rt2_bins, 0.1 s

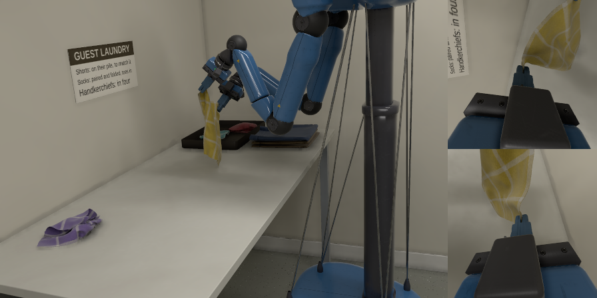R 547 -57 235, 40 62 -68, 90 -12 42, 2. L 528 118 347, 71 -7 -70, -71 -11 -70, 2. Base. Camera -262 1768 601, 39 -88 -27, -92 -38 -8

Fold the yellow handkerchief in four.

0 126 124 132 118 121 125 255 127 130 124 136 128 133 255 128 128 128
